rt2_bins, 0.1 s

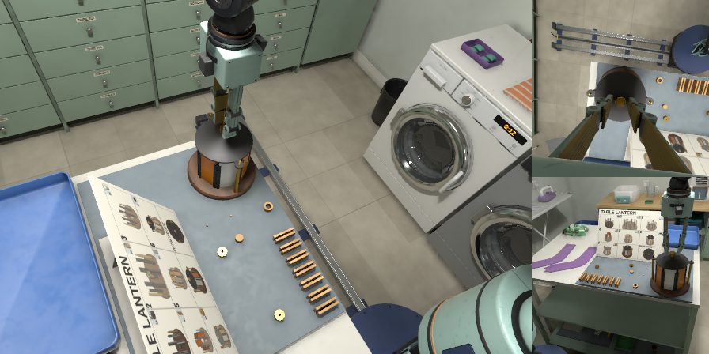R 429 -752 1043, 0 0 -100, 0 100 0, 40. Camera 712 -229 1686, -38 -43 -82, -87 48 15

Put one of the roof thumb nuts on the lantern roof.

0 131 136 134 128 128 128 197
